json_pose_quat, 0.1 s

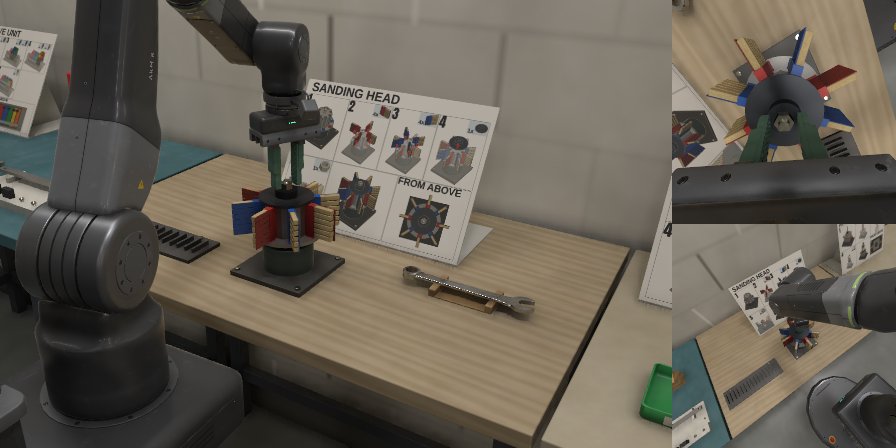R 509 25 174, 0 0 -100, -89 45 0, 29. Base. Camera -416 -582 603, 79 44 -42, 49 -87 1
{"arm": {"position": [0.509, 0.025, 0.174], "rotation": [0.001, -0.522, 0.853, 0.002], "gripper": 0.029}, "base": [0.000, 0.000, 0.000]}

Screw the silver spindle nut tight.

{"arm": {"position": [0.509, 0.025, 0.175], "rotation": [0.002, -0.695, 0.719, -0.001], "gripper": 0.030}}
